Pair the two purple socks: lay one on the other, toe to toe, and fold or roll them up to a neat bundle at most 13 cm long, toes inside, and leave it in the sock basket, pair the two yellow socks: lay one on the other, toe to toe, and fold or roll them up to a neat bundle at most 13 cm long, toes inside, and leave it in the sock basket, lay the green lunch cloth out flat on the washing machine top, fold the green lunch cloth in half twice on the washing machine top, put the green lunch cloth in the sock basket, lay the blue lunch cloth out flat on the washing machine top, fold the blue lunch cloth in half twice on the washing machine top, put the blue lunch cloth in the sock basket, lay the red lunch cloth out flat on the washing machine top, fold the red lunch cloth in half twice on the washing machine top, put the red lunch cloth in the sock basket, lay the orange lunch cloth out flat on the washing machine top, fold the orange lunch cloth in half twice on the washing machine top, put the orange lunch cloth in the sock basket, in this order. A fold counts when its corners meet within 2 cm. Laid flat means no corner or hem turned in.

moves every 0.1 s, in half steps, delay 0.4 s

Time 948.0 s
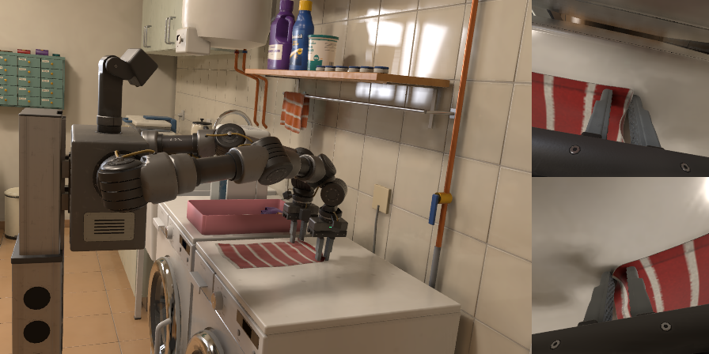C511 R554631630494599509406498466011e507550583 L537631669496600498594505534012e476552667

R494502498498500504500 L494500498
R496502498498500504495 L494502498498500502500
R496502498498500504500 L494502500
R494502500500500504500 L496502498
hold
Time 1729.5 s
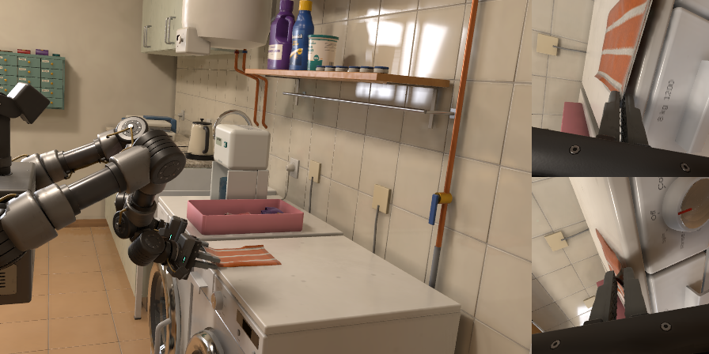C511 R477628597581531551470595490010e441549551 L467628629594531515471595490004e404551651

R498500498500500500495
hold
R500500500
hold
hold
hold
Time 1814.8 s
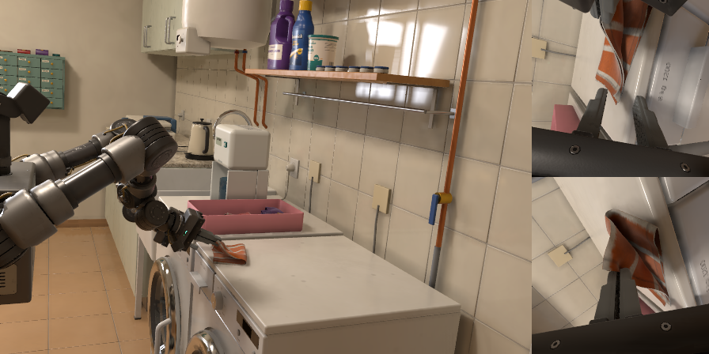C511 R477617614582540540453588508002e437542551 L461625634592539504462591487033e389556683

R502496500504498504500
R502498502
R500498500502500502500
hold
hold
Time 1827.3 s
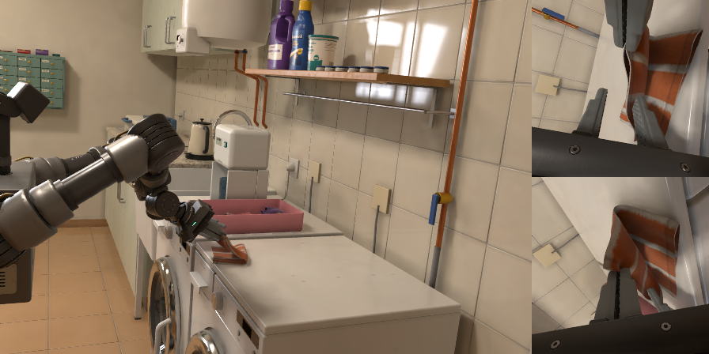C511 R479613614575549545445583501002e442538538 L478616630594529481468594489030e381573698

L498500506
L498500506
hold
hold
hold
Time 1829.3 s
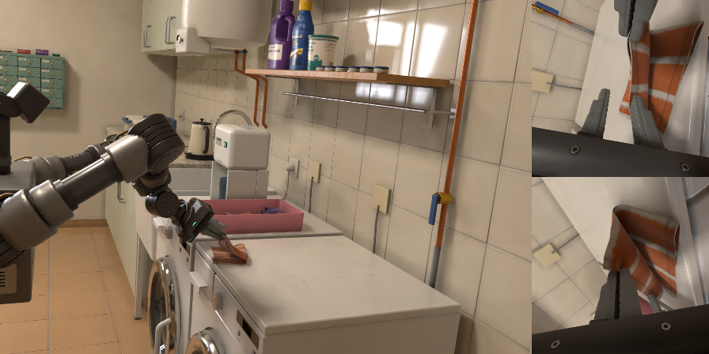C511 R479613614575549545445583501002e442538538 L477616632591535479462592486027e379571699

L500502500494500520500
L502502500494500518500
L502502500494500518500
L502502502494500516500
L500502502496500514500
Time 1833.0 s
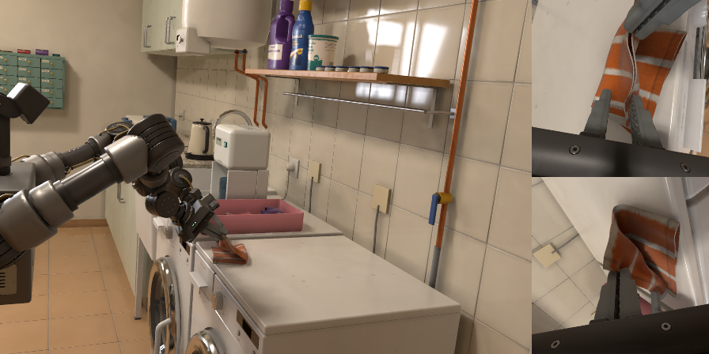C511 R479613614575549545445583501002e442539538 L477620632569566472428565475024e383559691

L496502498502500496500
L498502500502500496500
L498500500502500496500
hold
hold
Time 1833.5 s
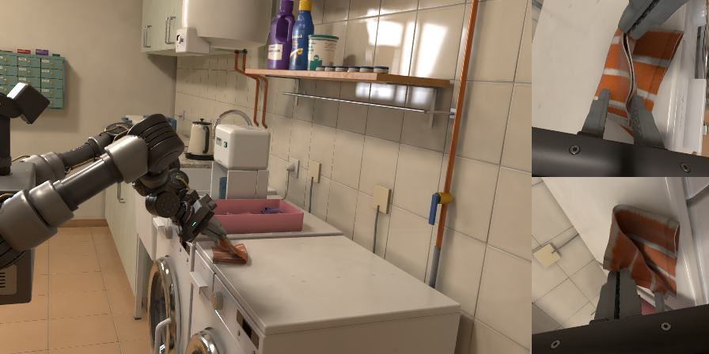C511 R479613614575549545445583501002e442539538 L476620632572564472430568475027e382560692

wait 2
L500500500
R498500502 L500500502
R498500504500502500500 L500500504
R498500504 L498500506
R498502504 L498500506
R496502504500502500500 L498500506
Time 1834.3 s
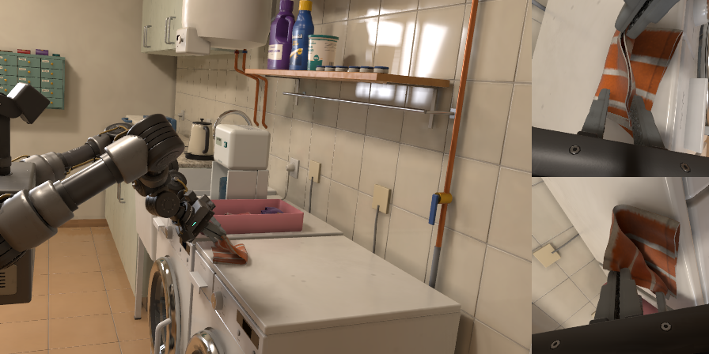C511 R479613614575549545445583501002e442539538 L476620632573562473432569476027e382560693

R496502504 L498500506
R496500506 L498500508
R496500506500502500500e492496512 L498498508
R496500506e490496514 L498498508
R496500506500502500500 L498498506
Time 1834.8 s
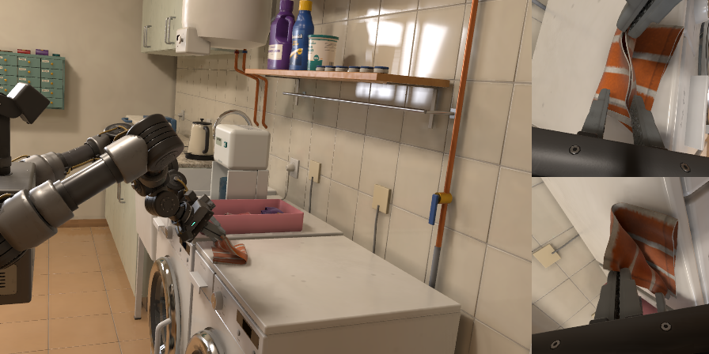C511 R479614615575549544445583501002e442539540 L476621633573562473432569476027e381561693

R498502504 L498500506
R498502504500502500500 L498500506
R498502504500502500500 L498500508
R496500506500502500500 L498500506
L498500506
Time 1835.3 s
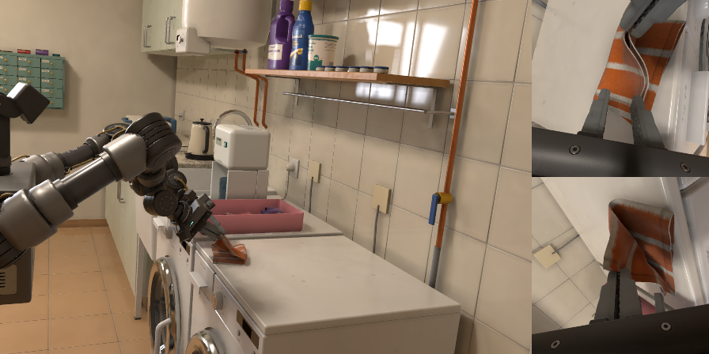C511 R478614616576549543445583502002e440538543 L475620635573562473432569476027e380561695

R498500502500502500500 L500500504
R500502502
L500498502
hold
hold
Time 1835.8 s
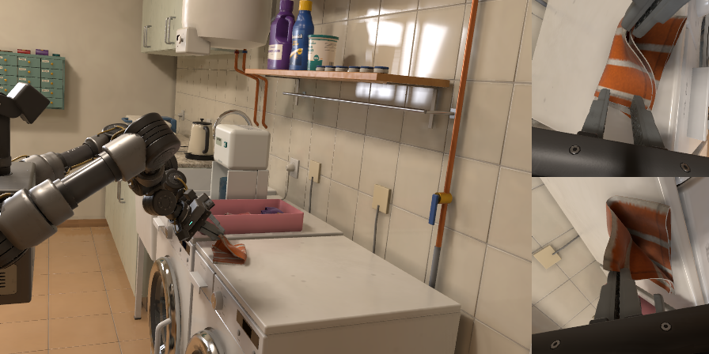C511 R477614617577549542445583503002e439539545 L475620637573562473432569476027e379561696

hold
L498500498498498498500
L496500498496496496500
R500498498 L492500496494494494500
L490500494492494492500
R502498496 L486500492490492490500
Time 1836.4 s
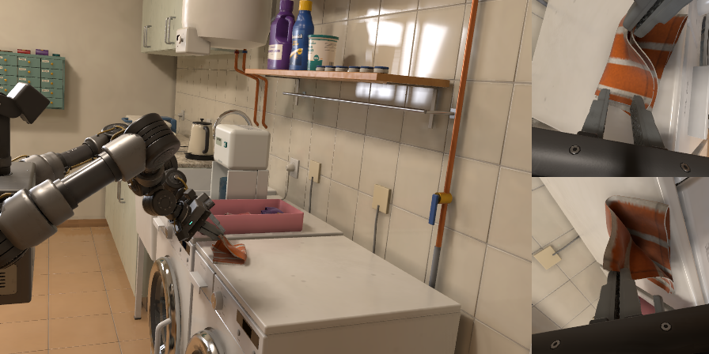C511 R477614618577549541445583504002e438539546 L475620637573562473432569476027e378561696

R502498496500498502500 L486498492488490488500e490512512
R502498494 L486498494488490488500e490514512
R502498494 L488500492488490488500
R504498494500498500500 L488502494488490490500
R504498496 L492500496488492490500
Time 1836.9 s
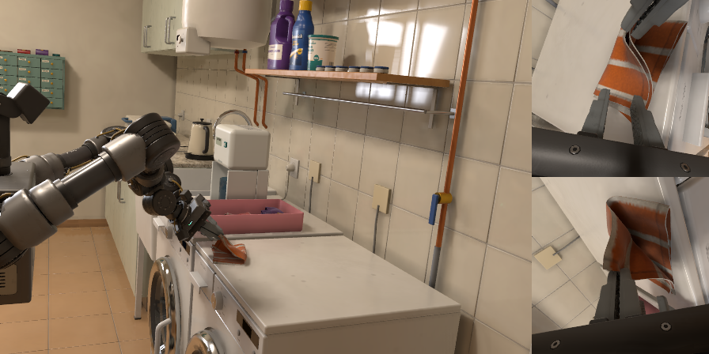C511 R478614617577549541445583503002e439539545 L473620636579555473438572467027e376565699

R504498494500498500500 L494500496490494492500
R502498494502498500500 L496500494490494492500
R504498494 L498500494490496492500
R504498494500498500500 L500502492490496492500
R504498494 L500502494490496492500
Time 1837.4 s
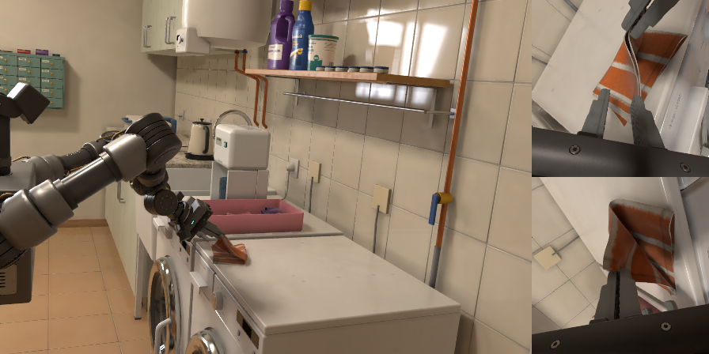C511 R478614616576550542444583502002e440539542 L470620635585546475448573456027e375569701

R502498494500498500500 L498504492488496494500
R502498496500498500500 L498502492488496494500
R502498496500498500500 L500504492490496492500
R502498496500498500500 L500502492490496492500
L500504492490496494500
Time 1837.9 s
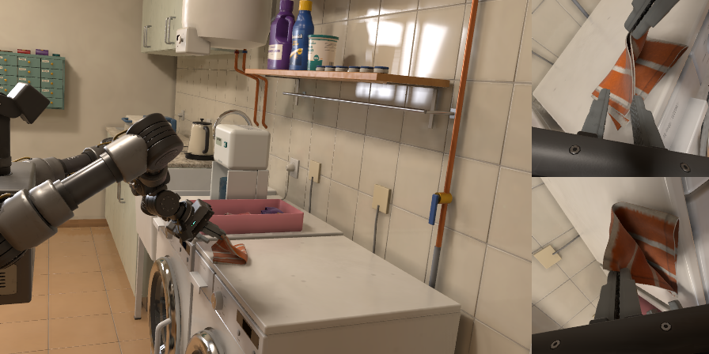C511 R479613615575549544444583502002e441538539 L470621633589538475454572448027e374575703

R502498498 L500502494490496494500
L500502494492498494500
L500502496494498496500
L502500496494498496500
L500500496
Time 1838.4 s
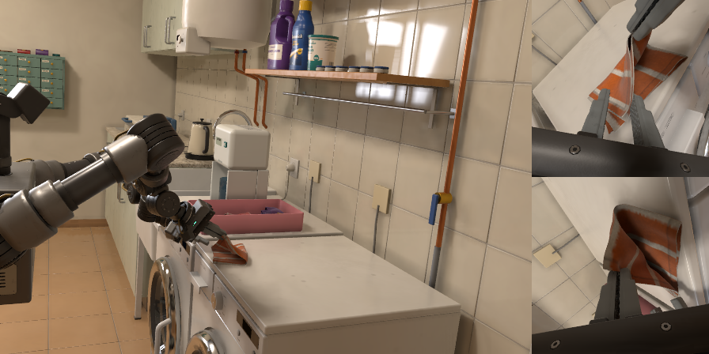C511 R480613614575549545444583501002e442538537 L469622631592530475461569439027e374583704

L500500496
L500500498498500500500
hold
hold
hold
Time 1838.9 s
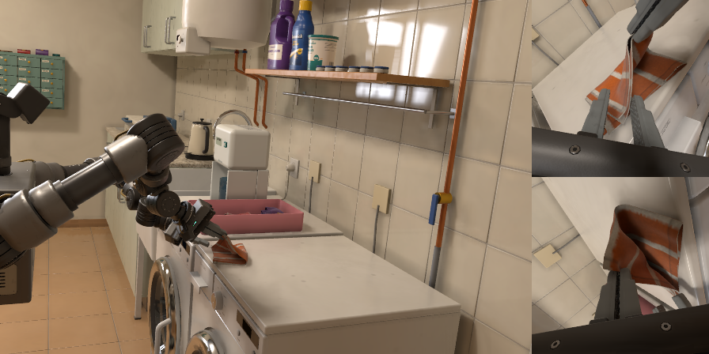C511 R480613614575549545444583501002e442538537 L470622630593526475464567435027e375587705

L502500498
L504502496500500500497
L506504494
L508506492
L508506492
L508506492
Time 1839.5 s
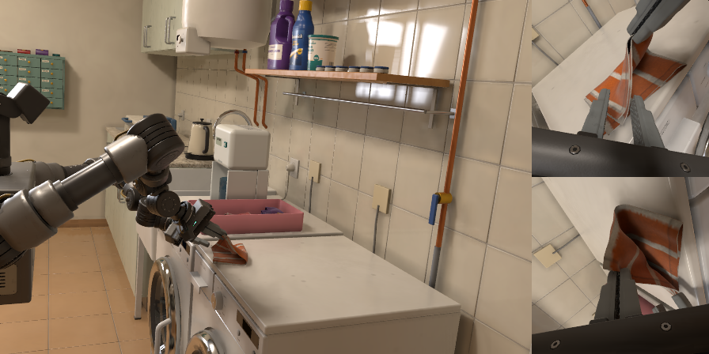C511 R480613614575549545444583501002e442538537 L470622629593526475464566434024e375587704

L508504494
L510504496500500500497
L510504496
L510504496
L508502496
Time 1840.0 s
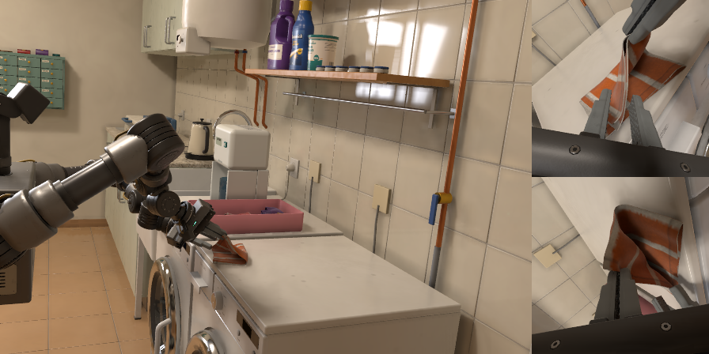C511 R480613614575549545444583501002e442538537 L472624628593526475464566434024e377589703

L508502496
L508502498
L508502498500500500497
hold
L502502498
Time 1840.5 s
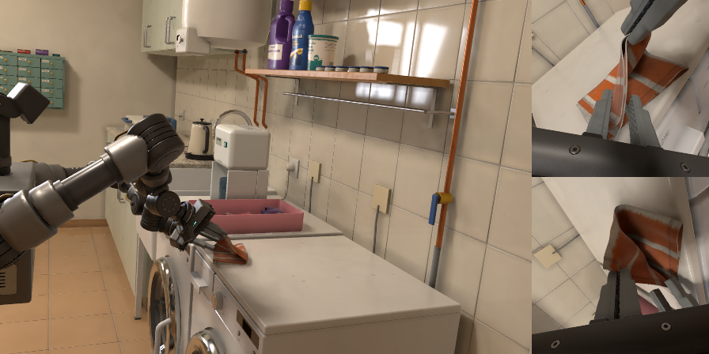C511 R480613614575549545444583501002e442538537 L474625627593526475464566434021e379589702

hold
hold
hold
hold
hold
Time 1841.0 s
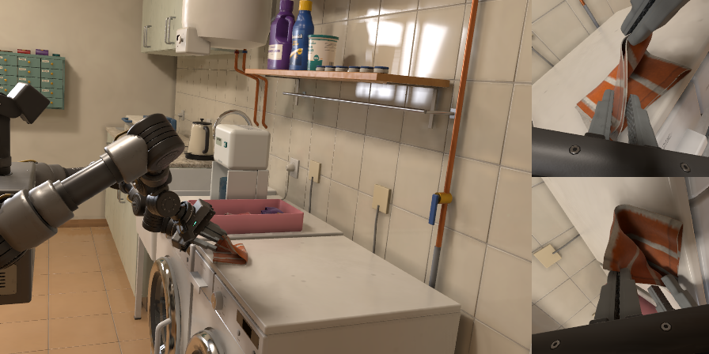C511 R480613614575549545444583501002e442538537 L476625626593526475464566434018e380590701

L500500500500500500497
hold
hold
L500500498500500500496
L498500498500500500495
L498502498
L498502498
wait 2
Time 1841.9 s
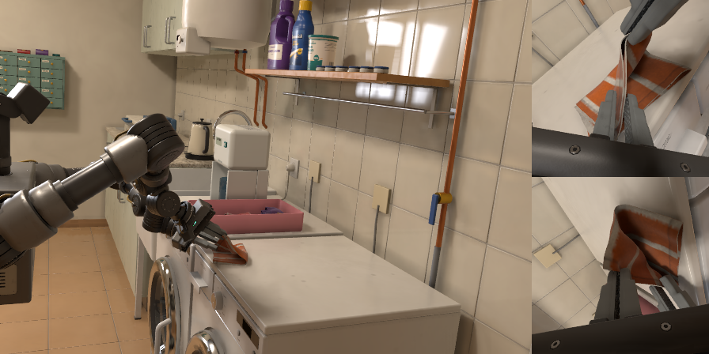C511 R480613614575549545444583501002e442538537 L476625626593526475464566434009e380590701

L500500498
L500500498500500500503
L500500498500500500503
L500500498500500500497
hold
L498500500
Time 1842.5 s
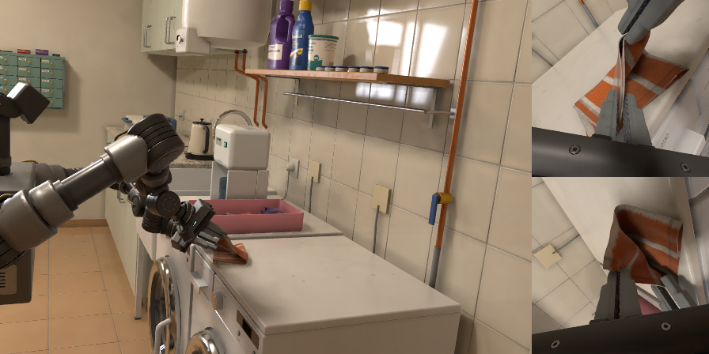C511 R480613614575549545444583501002e442538537 L475626626593526475464566434010e380590700

hold
hold
L500500500
L500500500500500500497
hold
L500500500500500500504
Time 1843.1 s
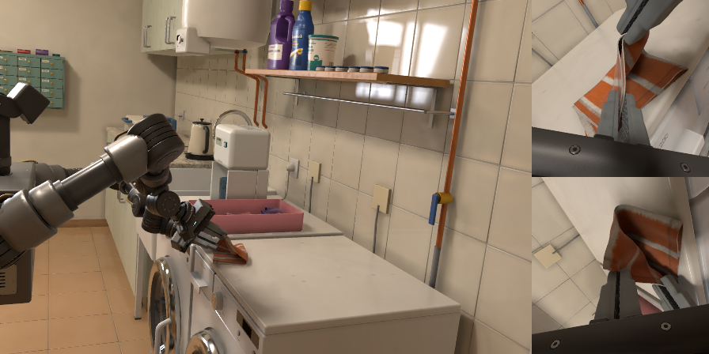C511 R480613614575549545444583501002e442538537 L475626626593526475464566434004e380590700

L500500500500500498495
Le502494498
hold
hold
hold
hold
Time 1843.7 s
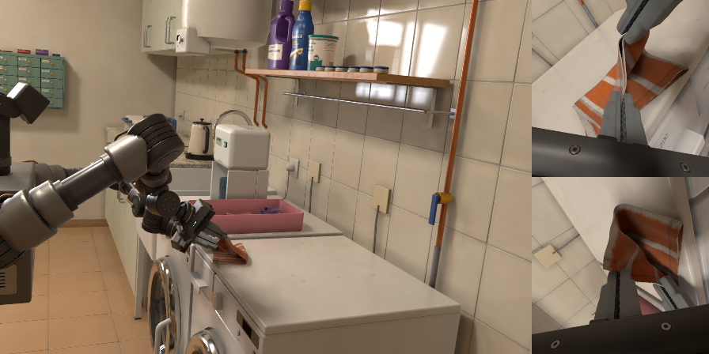C511 R480613614575549545444583501002e442538537 L475626626593525475464566434003e380590700

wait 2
L500498500502500500500
L500498500504502500500
R498500500498500498500 L500496500506502500500
R498502498 L500494502508504500500
R498502498498500498500 L502492502512506498500
R498504498498502496500 L502492504514506498500
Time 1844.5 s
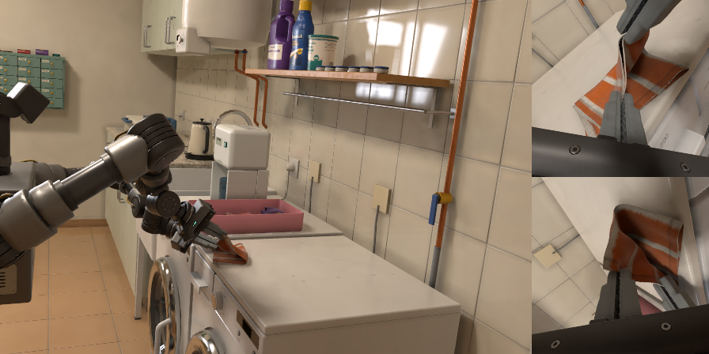C511 R480613614575549545444583501002e442538537 L475626626593525475464567435003e380589700

L502492502514506498500
R496504500498502496500 L500490504514506498500
R498504498498502496500 L500490504516508498500
R496504498498502496500 L502490504518508498500
R496504500498500496500 L502492504518508498500
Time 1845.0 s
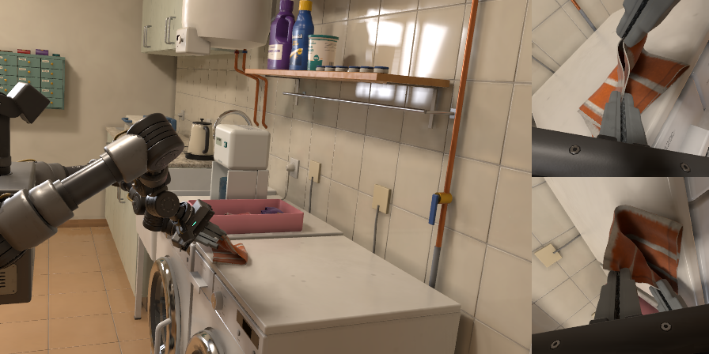C511 R480613613576548544446584500002e442538539 L476624626593527473462572441003e380587700

R496504500496500496500 L500492504516508498500
R498504498496502496500 L500496502514508498500
R498504498498502496500 L500496502514508498500
R496504500 L498496502514506498500
R496504498498500496500 L498496502514506498500
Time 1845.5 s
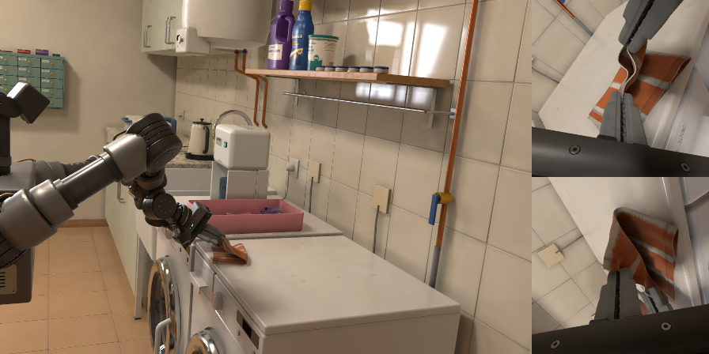C511 R479614613578546542449586499002e440539543 L476622627591529471460581456003e379582701

R496506498 L498498502514506498500
R496506498498502496500 L498498504516508498500
R496508500498502496500e486500520 L498500504516508498500
R494506500 L498500502516508498500
R494506498498500496500 L498500502516508498500
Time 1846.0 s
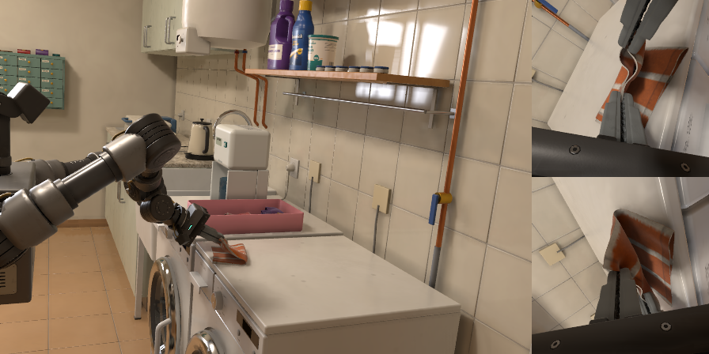C511 R478616613580545541452588498002e439539546 L476621628590531469460586469003e378579701

R494508498498500496500 L498498502516508498500
R496510498498502496500 L498498502516508498500
R496508498498502496500 L498498502516506498500
R494506498 L498500502514506498500
R494506498498500496500 L498500502514506498500
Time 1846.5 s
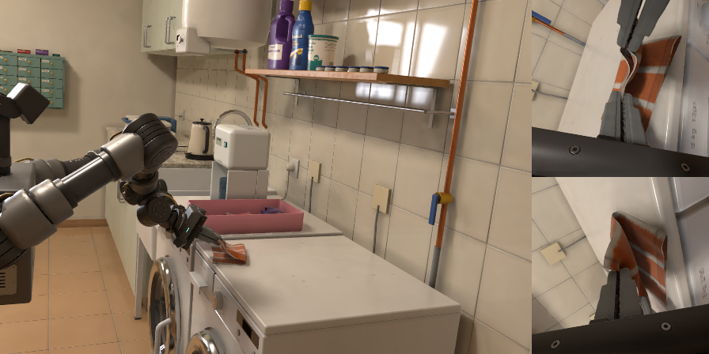C511 R477617613581543539455589497002e436540550 L475621629589533468460590482003e378577701

R496506498 L498500502512506498500
R496506500500500496500 L500498502510506498500
R496506500 L500500502510504500500
R496506498498502498500 L498500502508504500500
L498500500506502500500
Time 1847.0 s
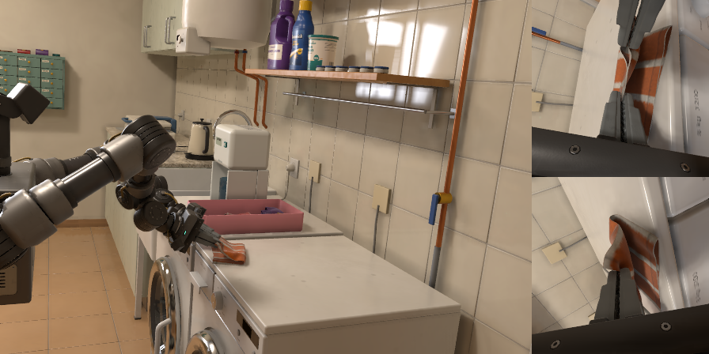C511 R476619612583541538458590496002e434542554 L475621629587536467461592498003e377574701

L500500500504502500500
R500500500
hold
hold
L498498502
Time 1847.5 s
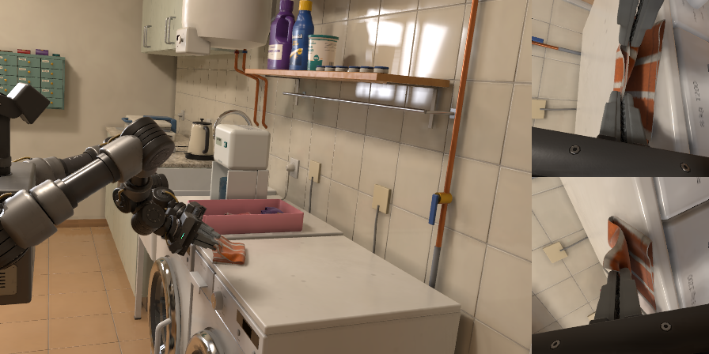C511 R475621612584540537459591496002e433543557 L475621630586538467462592505003e377573701

R498502500 L498500502
R498502500500500498500 L498502502500500498500
R498504502 L498504502
R498504502 L498504502
R498504502 L498504502
R498504502 L498504502498502498500
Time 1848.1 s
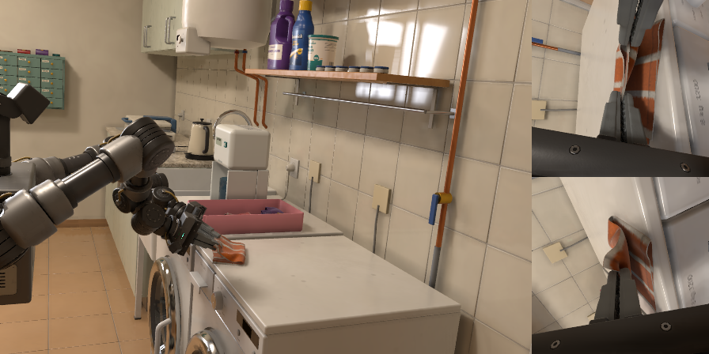C511 R475621612584540537459591496002e433543557 L475621630586538466461592506003e377573701

R498506502500500498500 L498506504
R496506502 L498506504
R496506502 L496504502
R498504500 L496504500
R498504500 L498504500500500498500
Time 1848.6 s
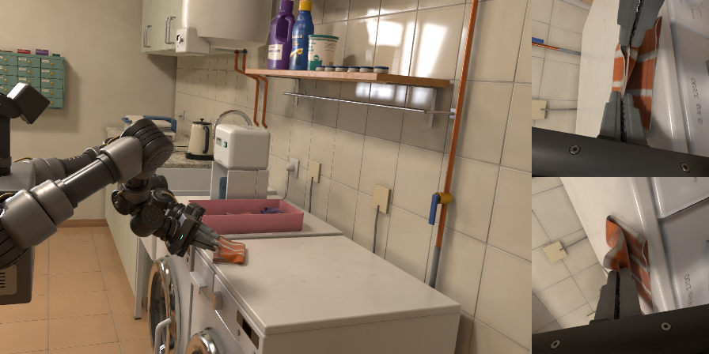C511 R474622613584539537460591496002e433544559 L474622630586537466463593505003e376575702

R498504500500500498500 L500506500498500498500
R498504500 L498504500
R498504498 L498504500498500498500
R498504498
R498506498 L498504498498500498500
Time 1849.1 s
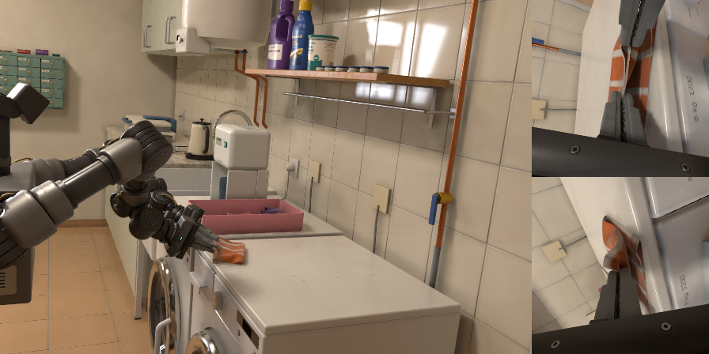C511 R473623613585538537461592496002e432545561 L474623631587536465464593505003e376577703

R498506500 L498504500498500498500
R498506498500498498500 L498506500496500498500
R498506498 L498504500
L498504498498498498500e502504500
R500504498 L498504498498498498500e502504500
